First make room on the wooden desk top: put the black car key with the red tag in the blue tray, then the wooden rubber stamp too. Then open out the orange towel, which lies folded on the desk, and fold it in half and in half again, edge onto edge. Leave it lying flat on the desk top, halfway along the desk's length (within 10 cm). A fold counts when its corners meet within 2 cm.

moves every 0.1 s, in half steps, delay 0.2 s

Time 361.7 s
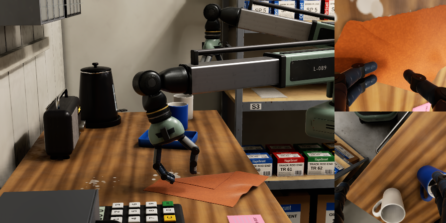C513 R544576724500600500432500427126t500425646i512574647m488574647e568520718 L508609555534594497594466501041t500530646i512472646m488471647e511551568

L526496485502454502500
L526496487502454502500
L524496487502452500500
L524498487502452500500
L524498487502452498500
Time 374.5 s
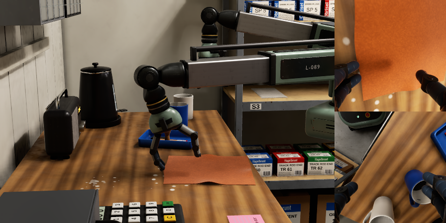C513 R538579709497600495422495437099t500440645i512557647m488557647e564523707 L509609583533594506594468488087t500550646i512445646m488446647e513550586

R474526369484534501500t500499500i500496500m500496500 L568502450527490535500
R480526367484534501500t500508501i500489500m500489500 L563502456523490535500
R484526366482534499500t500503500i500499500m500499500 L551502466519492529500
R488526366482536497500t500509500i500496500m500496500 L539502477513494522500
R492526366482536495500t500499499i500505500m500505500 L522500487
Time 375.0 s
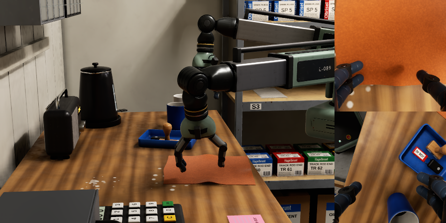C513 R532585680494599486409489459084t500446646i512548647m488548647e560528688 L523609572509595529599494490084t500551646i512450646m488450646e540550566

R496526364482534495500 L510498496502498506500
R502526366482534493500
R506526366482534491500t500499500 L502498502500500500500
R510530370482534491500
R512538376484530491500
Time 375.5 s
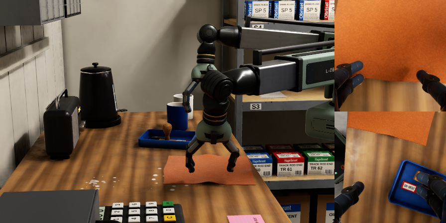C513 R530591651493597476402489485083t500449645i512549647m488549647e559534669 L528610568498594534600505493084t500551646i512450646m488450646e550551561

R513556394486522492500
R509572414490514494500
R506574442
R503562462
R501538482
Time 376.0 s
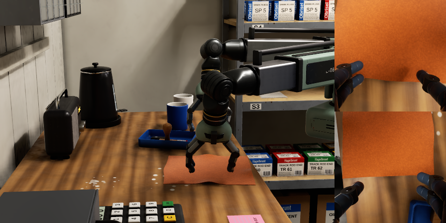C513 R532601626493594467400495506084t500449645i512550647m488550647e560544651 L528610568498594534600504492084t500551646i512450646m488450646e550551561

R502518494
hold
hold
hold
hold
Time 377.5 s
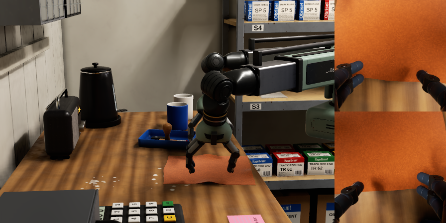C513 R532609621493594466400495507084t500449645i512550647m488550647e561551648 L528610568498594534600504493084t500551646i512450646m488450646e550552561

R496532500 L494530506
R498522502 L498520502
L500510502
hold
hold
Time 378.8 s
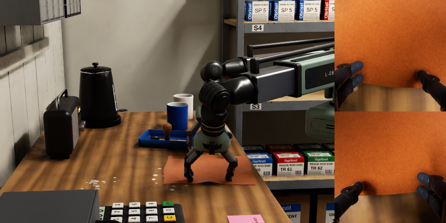C513 R531616621493594466400496508084t500449645i512550647m488550647e560557648 L527617569498594534600504493084t500551646i512450646m488450646e549557562

L500502502
R500502500 Lt500501500
R500502500
hold
hold
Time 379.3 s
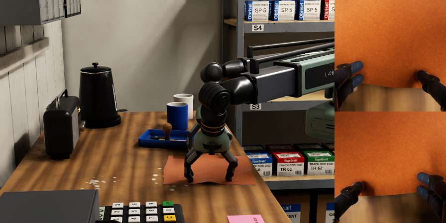C513 R531617621493594466400496508084t500449645i512550647m488550647e560558647 L527617569499594534600504492084t500551646i512450646m488450646e549557562

hold
hold
R500500502
R500502502
L502500502t500501500m500500501
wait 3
Rt500513500i500488500m500488500 Lt500489500i500512500m500511500
hold
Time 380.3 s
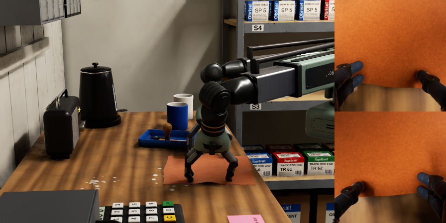C513 R531617620493594466400496508084t500449645i512550647m488550646e560558647 L527617569498594534600504493084t500551646i512450646m488450647e549557562

Ri500488500m500488500 Lt500489500i500512500m500511500
Ri500488500m500488500 Lt500494500i500512500m500512500
Rt500509500i500495500m500488500 L500502502t500494500i500505500m500512500
Rt500504500i500495500m500495500 Lt500491500i500505500m500512500
Rt500505500i500497500m500495500 Lt500495500i500504500m500505500
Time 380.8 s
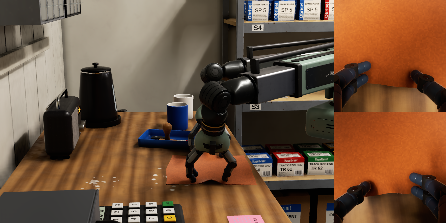C513 R531617620493594466400495508060t500461645i512536647m488540646e560558647 L527617569498594534600505492062t500540646i512464647m488458647e549557562

Rt500501500i500499500m500500501 Lt500495500m500505500
Rt500504499i500497499m500497500 Li500502500m500505500
Rt500506499i500496499m500495500
hold
Rt500504500i500497500m500494500
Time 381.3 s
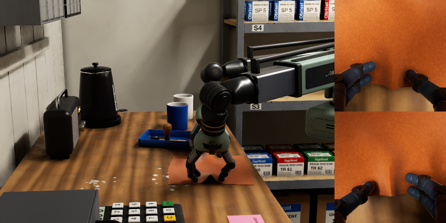C513 R531617620492594466400495508049t500467645i512531647m488535646e560558647 L527617569498594534600505492049t500532646i512470647m488463647e549557562

Rt500503500i500497500m500494500
Rt500497501i500502501m500497501 Lm500501500
Lt500496499i500503499m500503499
Lt500494498i500505499m500505499
hold
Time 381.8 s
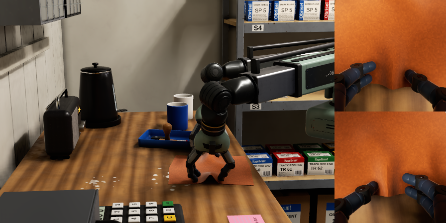C513 R531617621492594466400495508039t500472645i512527646m488531646e560558647 L527617569498594534600505492048t500531646i512470647m488463647e549557562

R500498502500500500500 L500498502500500500500t500496500i500503500m500505500
Lt500497500i500502500m500505500
Rm500498500 Li500502500m500505500
Lt500497500i500503500m500505500
hold
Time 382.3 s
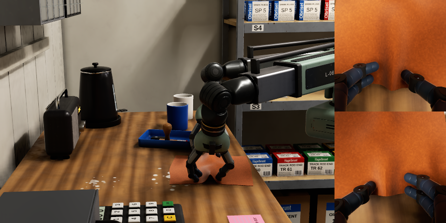C513 R531617621492594466400494508044t500469646i512530647m488530647e560557647 L527617569497594534600506492037t500525644i512475646m488467646e550557562

hold
hold
Lt500501500
R502500502500500504500 L502500502500500504500t500501501
R502502502500500508500 L502502502500500508500
R502504502m500500501 Lt500501501i500499501m500500501
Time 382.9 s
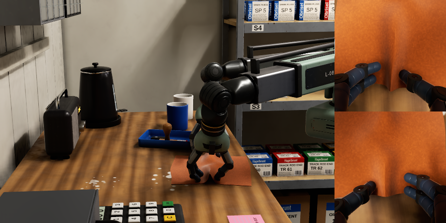C513 R531617621492594466400495508043t500469646i512530647m488529647e560557647 L527617569497594534600505492031t500522644i512478646m488470646e550557562

Rm500501500
L500502502t500505501i500497501m500503501
Lt500509501i500493500m500499500
R500498502500500500500 L500498502t500511501i500494500
Lt500512501
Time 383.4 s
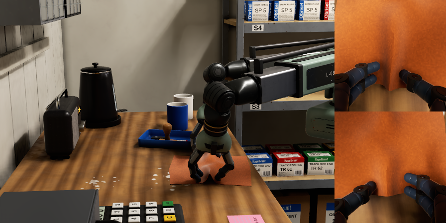C513 R531617621489594466401492508043t500469645i512530647m488530647e562558647 L527617569494594534599509492032t500523645i512476647m488471647e551557562

Lt500511501
Lt500509501
hold
hold
Lt500503501
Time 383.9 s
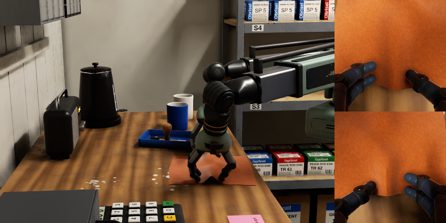C513 R531617621489594467401492508043t500469645i512530647m488530647e562558647 L527617569495594534599509492047t500534645i512470647m488470647e551557562

R500500502
R500502502 Lt500502501
Lt500501500
R500504502
Lt500501500
Lt500500501
Rt500499501
Lt500499501
Lt500499500
Lt500499500
Rt500509500i500490500m500490500 Lt500490500i500510500m500510500
Rt500503499i500497499m500498499 Lt500497499i500502499m500502499
Rt500507498i500495499m500495499 Lt500493498i500505499m500505499
Rt500508498i500495499m500495499 Lt500492498i500506499m500506499
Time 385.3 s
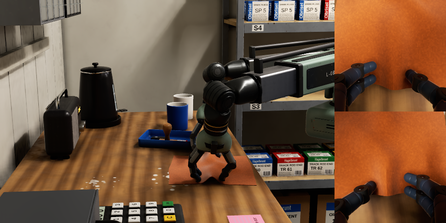C513 R531617621490594466401492508041t500470646i512528647m488528647e561558647 L527616569495594534599508492042t500531646i512472647m488471647e551557562

Ri500495499 Li500506499m500506499
Lt500496500i500503500
Rt500503500i500497500m500496500 Lt500497500i500502500m500503500
Rt500503500i500497500 Li500503500m500503500
Rm500497500 Lt500497500m500503500
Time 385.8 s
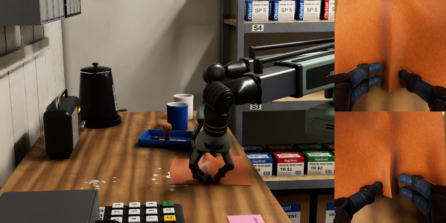C513 R531617621489594467401491508023t500480644i512520645m488522646e562558647 L527617569494594534599509492024t500521644i512480645m488479646e552557562

Rt500503500i500497500m500497500 Lt500497500i500503500m500503500
Ri500497500m500496500 Li500503500m500503500
Rt500502500 Lt500497500i500503500m500503500
Lt500498500
Lt500499500
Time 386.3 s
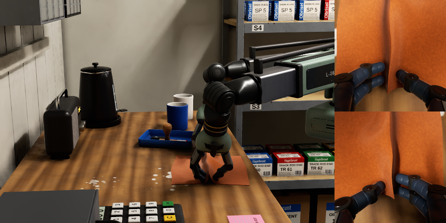C513 R531617621489594467401491508015t500484644i512516646m488517645e562558647 L527617569494594534599509492016t500517644i512484646m488483646e552557562

Rt500499501m500500501 Lt500501500
Rt500498501i500501501 Lt500501501i500500501
Rm500501501 Lt500502501i500499501m500499501
hold
Rm500500501 Lt500499500m500500501
R502500502t500503499i500497499m500498500 L500498502t500496499i500503499m500503500
R502496502t500506498i500495498m500495499 L500496502t500493497i500506498m500505498
Rt500507498i500494498 Lt500493497i500506498m500506498
Rt500504499i500497499 Li500505499
Rt500500501i500500501m500500501 Lt500497500
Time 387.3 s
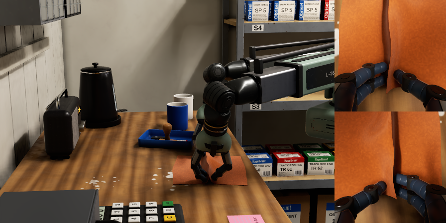C513 R531617621489594467401491508009t500487643i512513645m488514645e562558647 L527617569494594534599509492007t500512643i512488645m488488645e552557562

Rt500498501 Lm500502500
Rm500500501 Lt500498500i500502500m500502500
Rt500501500i500498500m500498500 Lt500497499i500503499m500503499
Rt500499502i500499501m500500501 Lm500503499
Rt500501502i500497501m500497501
Rt500502502i500496501m500497501
Rt500505500i500495500m500496500
Rt500506500i500494500m500495500
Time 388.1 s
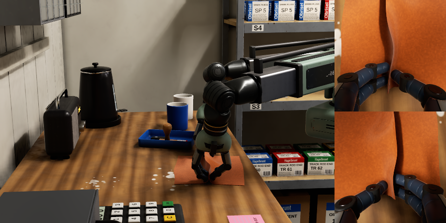C513 R531617621489594467401491508005t500488646i512511647m488511647e562557647 L527616569494594534599509492001t500509643i512491645m488491645e552557562

Rt500506499i500494499m500495500
Rt500502499i500493499m500495500
Ri500492498m500493499
Rt500507497i500495498m500496498
Rt500511496i500494497m500495497
Rt500515494i500492495m500493496
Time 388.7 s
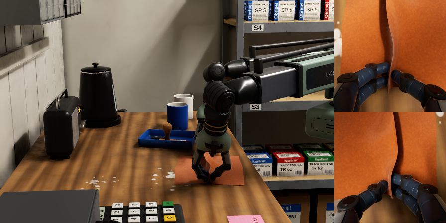C513 R531616621489594467401491508001t500488647i512506648m488507648e562557647 L527617569494594534599509492001t500509643i512491645m488491645e551557562

hold
hold
Ri500490496
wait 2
R500488502 L500486502
R500476502 L500474502
R500464502 L500464502
R502460502 L502460502
R502460502 L502462502
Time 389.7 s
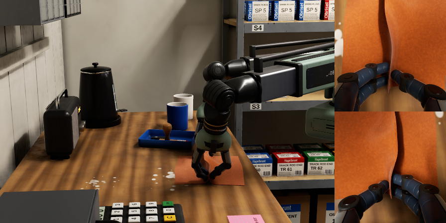C513 R531615621489594467401492508000t500490647i512508647m488508647e562556647 L527615569494594534599509492001t500509643i512491645m488491645e551556562

R500466502 L502464502
R500476502 L500476502
hold
L500494502
hold
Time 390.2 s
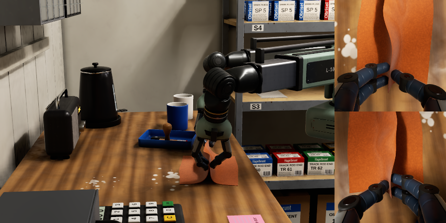C513 R531608621489594467401491508000t500490647i512508647m488508647e562550647 L527608569494594534599509492001t500509643i512491645m488491645e552550562

hold
hold
R500482502500500502500 L500482502500500502500
R500464502500500504500 L500466500500500504500
R500444502500500506500 L500446500500500506500
R500434504500500506500 L500434500500500506500
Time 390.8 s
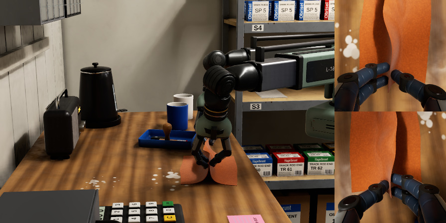C513 R531606621489594467401491508000t500490647i512508647m488508647e562550647 L527606569494594534599509492001t500509643i512491645m488491645e552549562

R498428504500500508500 L498428502500500508500
R494428502500500510500 L494428502500500510500
R480440501501500516500 L480440501503500516500
R464454499503500522500 L464452497503500522500
R446472498503500530500 L446472496503500528500
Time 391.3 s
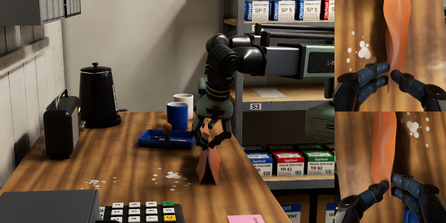C513 R530593621483593467401485508000t500490647i512508647m488508647e564539648 L526593569488593534599515492001t500509643i512491645m488491645e554539562

R438486498503500532500 L438486496503500532500
R434496498501500534500 L434496496503500534500m500503499
R434500498501500534500 L434500496503500536500
R434500498503500536500 L434500496501500536500
R434500496503500536500 L434500498501498536500
